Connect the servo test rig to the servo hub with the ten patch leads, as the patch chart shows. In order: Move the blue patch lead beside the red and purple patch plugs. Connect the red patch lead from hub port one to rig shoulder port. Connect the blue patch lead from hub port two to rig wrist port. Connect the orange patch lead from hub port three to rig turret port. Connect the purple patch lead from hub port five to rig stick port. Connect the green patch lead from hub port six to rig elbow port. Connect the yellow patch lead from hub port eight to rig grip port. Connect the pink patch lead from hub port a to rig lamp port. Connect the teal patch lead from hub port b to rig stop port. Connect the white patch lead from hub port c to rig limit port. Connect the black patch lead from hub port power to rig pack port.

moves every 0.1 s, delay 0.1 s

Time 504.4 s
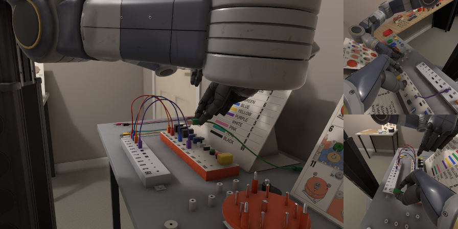C513 R517532394440579485476500597002t515534624i516557625m507545563r490542556l478541551e518495310 L517517432469595496485500599013t515473624i515433625m507457574r490460566l478461560e493507515

R508452506500506503500e503479505 Le500498500
R508451506499506503500e502477504
R507451506499506502500e503485506
R508451506500506502500e505492509
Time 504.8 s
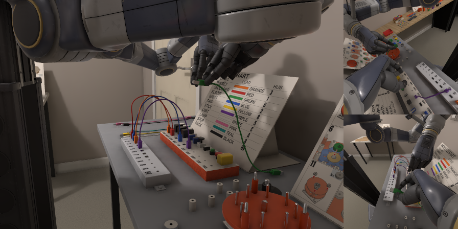C513 R521510397436576491486500599002t515534624i516557625m507545563r490542556l478541551e520485312 L517517432469595496485500599013t515473624i515433625m507457574r490460566l478461560e493506515

R508452506500507503500e504486509
R505454506500507503500e503486508 L500501497500501501500
R501457505500506502500e504491509 L500504494500502502500
R494462504500505502500 L502507487500505504500
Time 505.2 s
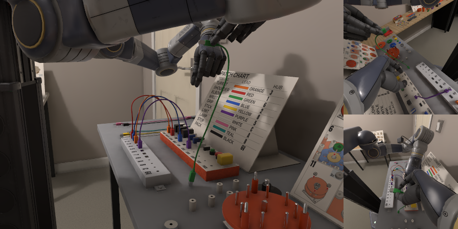C513 R524489400433574497496500600002t515534624i516557625m507545563r490542556l478541551e521479315 L518517432468595496486499599013t515473624i515433625m507457574r490460566l478461560e493506515

R487468503500505502500e499493501 L504511480500507506500
R480475502500506502500e498500497 L506517473500509509500
R475479501500505501500e499503497 L507519469500511511500
R473480501500504501500e499503497 L507520467500512511500
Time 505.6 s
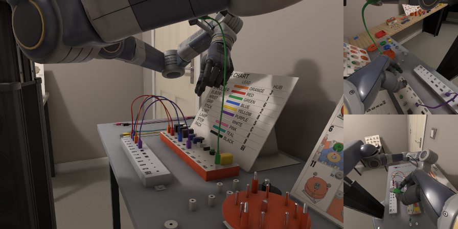C513 R518476402431572503504500600002t515534624i516557625m507545563r490542556l478541551e521476315 L520523422457590500498499600013t515473624i515433625m507457574r490460566l478461560e501508507

R472480502500505501500e500506498 L506521467500511510500
R472480502500505501500e500506498 L503520468500509508500
R472480502500505501500e501503501 L501517471500507506500
R474482502500504501500e502501503 L498514476500504503500
